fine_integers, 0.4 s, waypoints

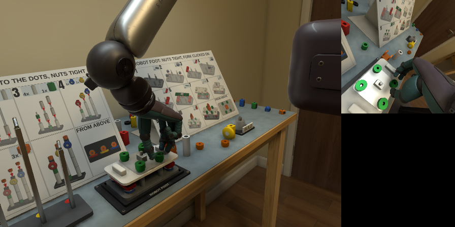R 430 101 85, 0 0 -100, 17 -99 0, 29, tips 16 25 124, 24 68 125, 6 69 125, -10 40 64, -22 40 58. Base. Camera 54 396 329, 71 -63 -31, -68 -73 -6
42981,10083,8479,31279,2711,21,2880,1574,2473,12434,2414,6818,12532,612,6888,12527,-1003,4049,6406,-2161,3969,5778,0,0,0

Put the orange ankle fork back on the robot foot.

42909,10072,9211,31277,2722,4,2849,1542,2514,12448,2414,6827,12601,616,6880,12530,-1020,4003,6573,-2180,3984,5920,-7,4,4
